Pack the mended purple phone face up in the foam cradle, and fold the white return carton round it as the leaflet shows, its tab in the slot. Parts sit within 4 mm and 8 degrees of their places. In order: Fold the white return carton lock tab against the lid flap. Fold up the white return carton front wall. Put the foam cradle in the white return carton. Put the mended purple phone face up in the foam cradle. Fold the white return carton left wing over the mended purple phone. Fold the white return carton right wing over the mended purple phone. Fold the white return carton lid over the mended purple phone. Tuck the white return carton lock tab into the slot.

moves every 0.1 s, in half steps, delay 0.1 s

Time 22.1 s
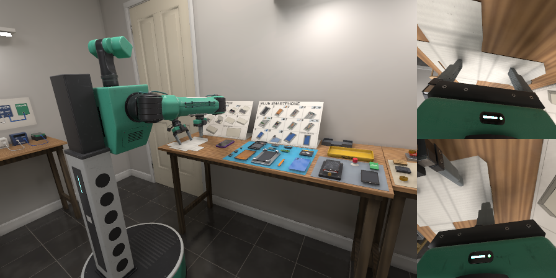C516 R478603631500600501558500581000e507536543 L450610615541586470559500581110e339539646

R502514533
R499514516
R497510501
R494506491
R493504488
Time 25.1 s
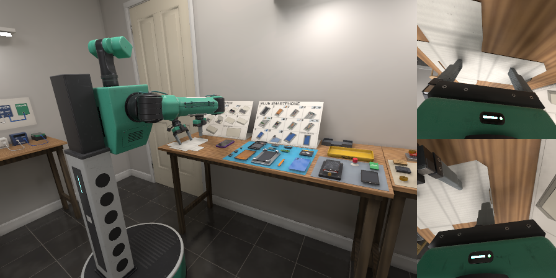C516 R477602629500600501558499581000e508535542 L450610615542586470558500581110e339539646

hold
hold
hold
hold
R511498462
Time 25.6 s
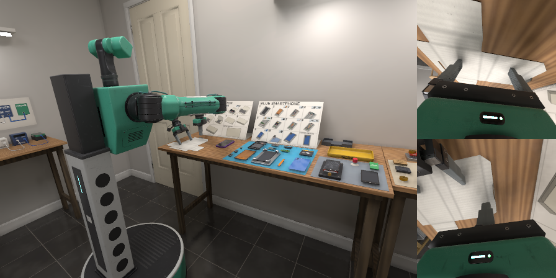C516 R478601628500600501558499581000e509535541 L450610615542586470558500581110e339539646

R518496423
R514494404
R503496398
R488498396
R471500396e534492439
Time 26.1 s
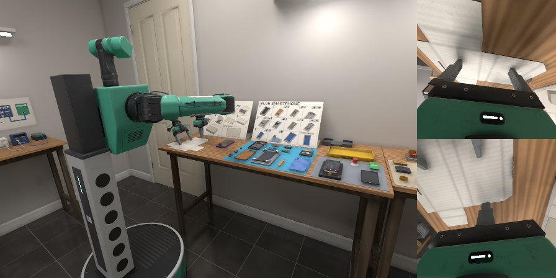C516 R480600609500600501558499581000e521534526 L450610615542586470558500581110e339539646

R452502400
R436504409
R423508422
R415510433497502501500
R408514443
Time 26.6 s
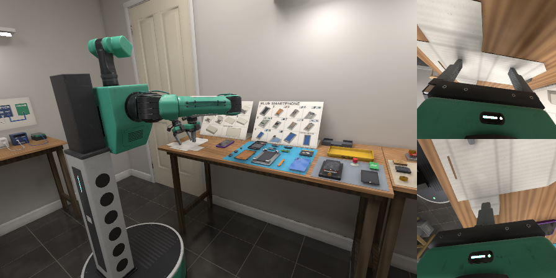C516 R466601584500600501558499581000e526534515 L450610615541586470558500581110e339539646

R414516456e479514539
R426526470
R443534481
R470524492
R491506499
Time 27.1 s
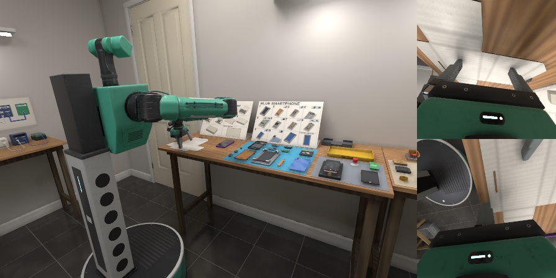C516 R444607573500600500559500581000e521539523 L450610615542586470558500581110e339539646

hold
hold
R502510501
R503520502
R505518503
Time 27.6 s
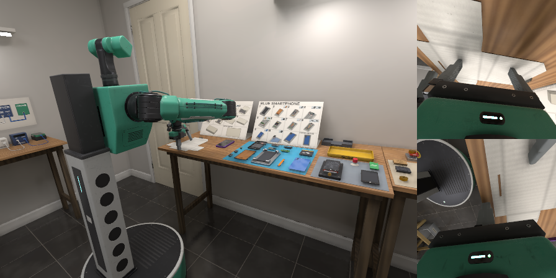C516 R443610573500600500559500581000e521541524 L450610615542586470558500581110e339539646

R504512505
R503508507
R506506509
R507506512
R508504513
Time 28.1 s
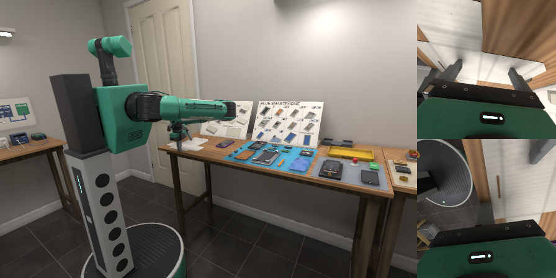C516 R444611574500600499559501581000e520542524 L450610615542586470558500581110e339539646

R508502513
R506500509
R506496509
R504492508503500499500
R503486507
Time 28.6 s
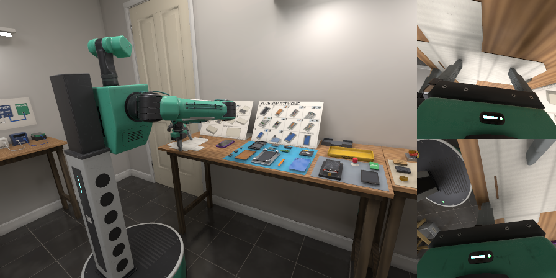C516 R445611575500600499559501581000e521541524 L450610616542586471557500582110e339539646

R502484508
R503484509
R503484509
R497492501
R491502492
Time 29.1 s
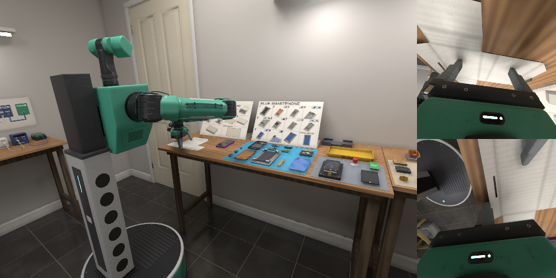C516 R445608576500600499559501581000e521540524 L450610616542586471557500582110e339539646

R491514489
R496520492
R501516498
R504508505
R504502508
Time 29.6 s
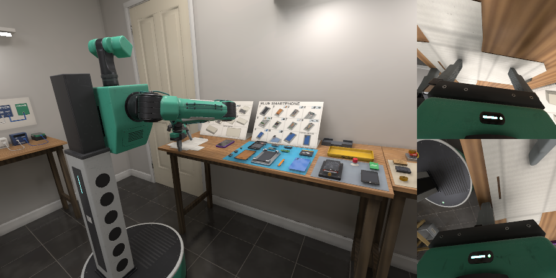C516 R444611574500600500559500581000e521542524 L450610616542586471557500582110e339539646

R506500509
R506494509
R504488505
R506484506
R506482509
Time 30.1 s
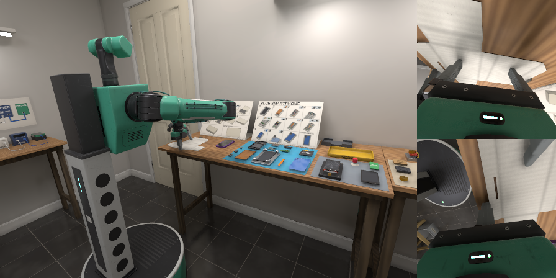C516 R445610576500600500558500581000e521541524 L451610616542586471557500582110e339539646

R509484511
R510486514
R512488518
R514490519
R514494522
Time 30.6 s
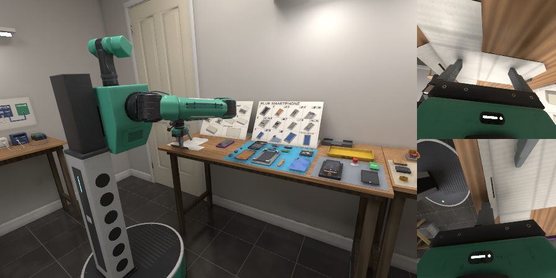C516 R447606578500600499558501581000e521539524 L451610616542586471557500582110e339539646

R515500524
R516506523
R515510520
R513516516
R511518512
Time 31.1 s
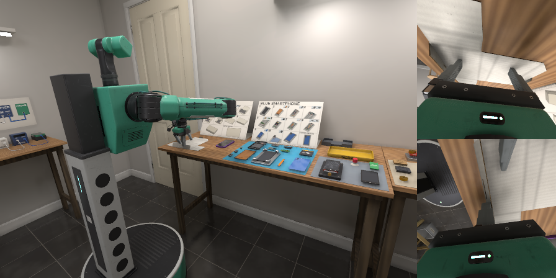C516 R451607584500600500559500581000e521538524 L451610616542586471557500582110e339539646

R507518507
R505516503
R504510501
hold
hold
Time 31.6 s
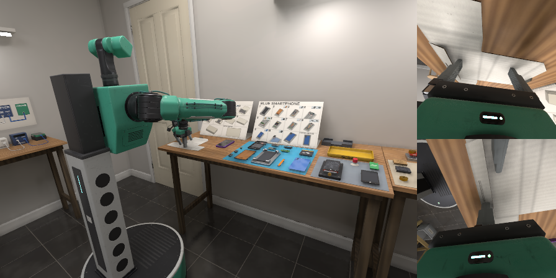C516 R452610586500600501558500581000e520540525 L451610616542586471557500582110e339539646

R497490491e501488503
R491476484 L498518496
R489464481 L498508496
R492454483 L499494494
R509446487 L497478493
